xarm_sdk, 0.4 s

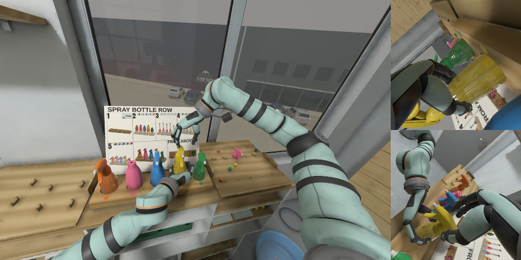R 503 -236 228, 0 0 -100, 28 96 0, 39, tips 11 13 104, 20 66 107, 2 65 106. L 520 -227 106, 94 -28 -17, 28 96 0, 42, tips 12 -11 104, 17 -67 105, 3 -62 105. Base. Head -31 19. Camera 182 -50 489, 72 -49 -49, -51 -85 10
right.set_servo_cartesian([503.3, -236.1, 227.7, -179.9, 0.1, 163.6])
right.set_gripper_position(417)
right.move_thumb(11.0, 13.3, 104.3)
right.move_index(20.5, 65.5, 107.1)
right.move_middle(2.3, 65.2, 106.1)
left.set_servo_cartesian([519.9, -226.6, 106.1, -179.9, 80.0, 163.5])
left.set_gripper_position(438)
left.move_thumb(11.9, -10.6, 104.5)
left.move_index(17.4, -67.0, 105.4)
left.move_middle(2.7, -62.5, 105.3)
base.move(0.0, 0.0, 0.0)
head.move(-31.4, 19.3)

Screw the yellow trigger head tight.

right.set_servo_cartesian([522.8, -227.0, 224.6, -179.9, 0.3, 163.4])
right.set_gripper_position(499)
right.move_thumb(11.9, 9.4, 104.2)
right.move_index(18.1, 68.8, 105.4)
right.move_middle(2.4, 69.1, 105.7)
left.set_servo_cartesian([520.0, -226.8, 105.7, -180.1, 80.0, 163.3])
left.set_gripper_position(285)
left.move_thumb(15.3, -35.0, 99.5)
left.move_index(16.5, -50.4, 102.1)
left.move_middle(3.1, -54.2, 103.1)
